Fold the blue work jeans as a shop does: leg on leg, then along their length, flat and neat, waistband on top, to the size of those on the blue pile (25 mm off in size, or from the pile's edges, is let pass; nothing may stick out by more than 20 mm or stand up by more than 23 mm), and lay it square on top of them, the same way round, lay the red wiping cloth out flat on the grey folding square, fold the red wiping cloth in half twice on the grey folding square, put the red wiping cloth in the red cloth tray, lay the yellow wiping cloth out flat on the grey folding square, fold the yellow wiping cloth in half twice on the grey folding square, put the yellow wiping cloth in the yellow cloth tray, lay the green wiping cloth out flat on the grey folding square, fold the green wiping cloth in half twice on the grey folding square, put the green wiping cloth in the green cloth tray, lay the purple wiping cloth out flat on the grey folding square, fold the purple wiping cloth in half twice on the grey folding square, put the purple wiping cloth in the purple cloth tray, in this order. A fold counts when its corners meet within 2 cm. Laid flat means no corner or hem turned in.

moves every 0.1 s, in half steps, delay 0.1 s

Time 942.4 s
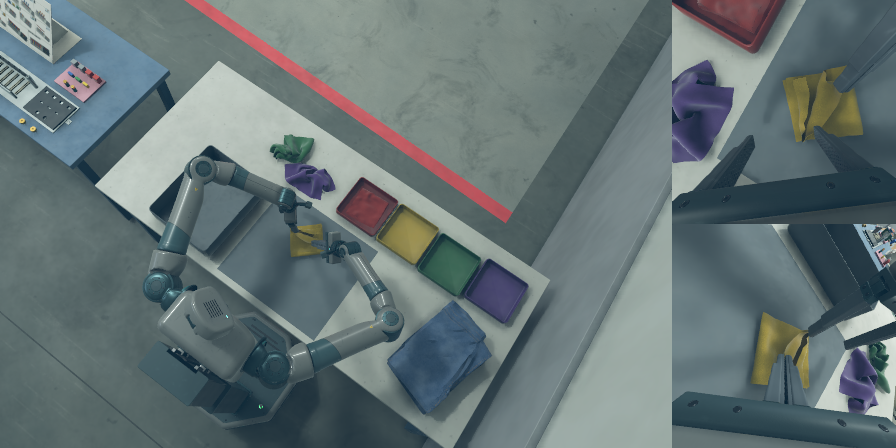C570 R499999423446576536494454589002e565959323 L479999449513599506506506400110e394927454

L543506491501500490500
R498500496 L546510494501500490500
L548512495501500490500
L547512496501500490500
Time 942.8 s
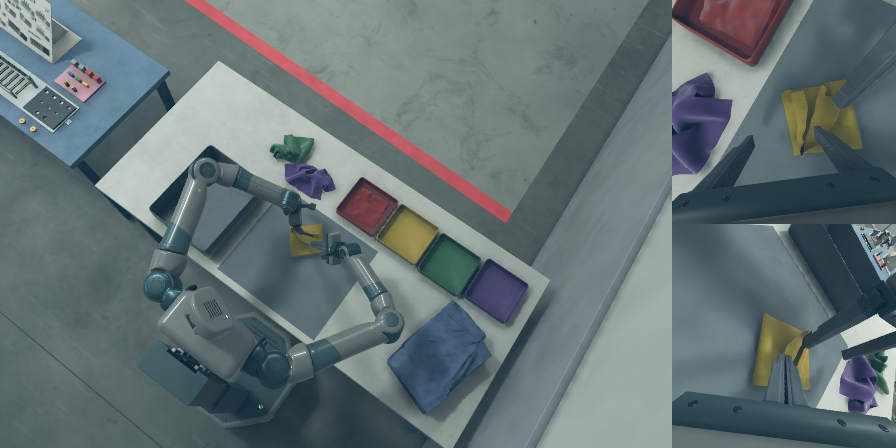C570 R498999422446576536494453588002e566960322 L486999448518598506506505400110e398929453

L541510497
L531508499
L518504498
L508502500500500497500
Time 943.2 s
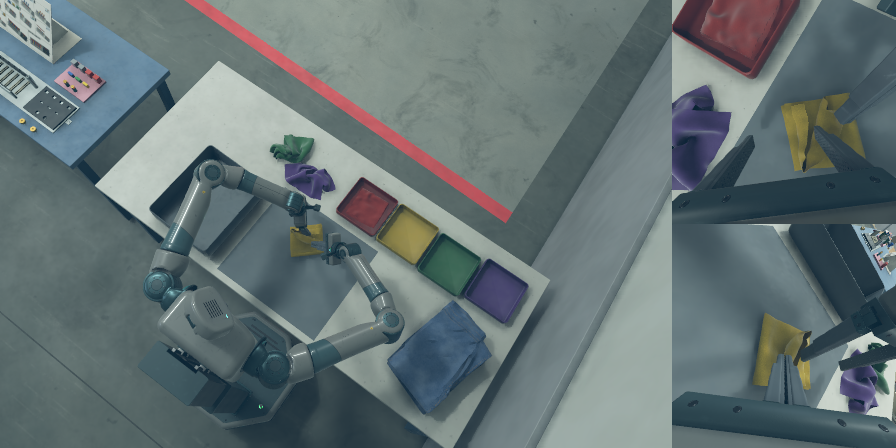C570 R499999422446576536494454588002e566960321 L492999448521598507507505400110e402932452

Le504502498
hold
R499498499
hold
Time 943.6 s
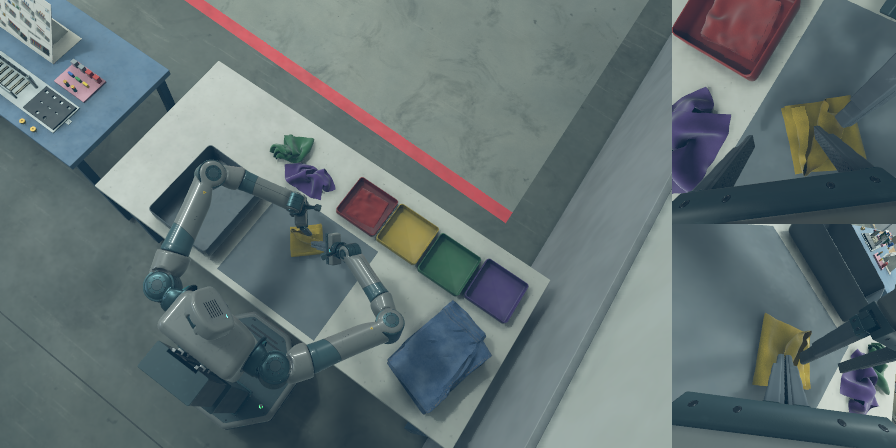C570 R498999422446576536494454588002e566960321 L493999448522597506507505400110e402932452

hold
L499502499501500501500
L497506500500500503500
L496514499500500506500
L494520500500500508500
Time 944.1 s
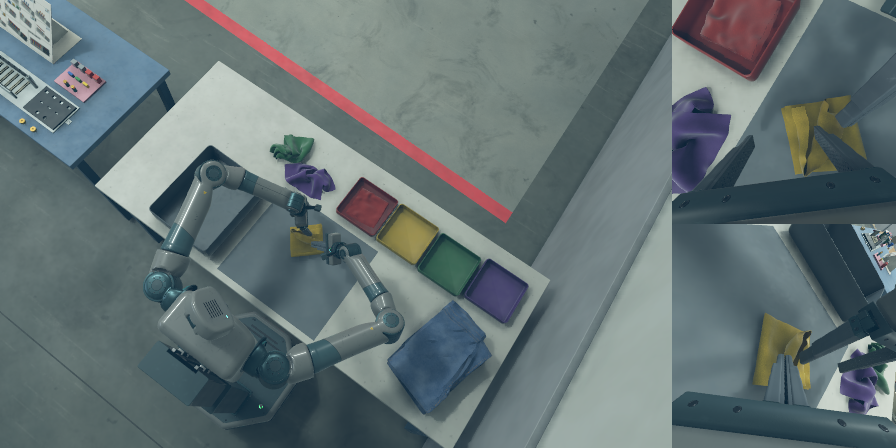C570 R499999422446576536494454588002e566960321 L493999448521597507507505400110e403932452

L497522500499500507500
L499522501500500506500
L497520500
L497518500
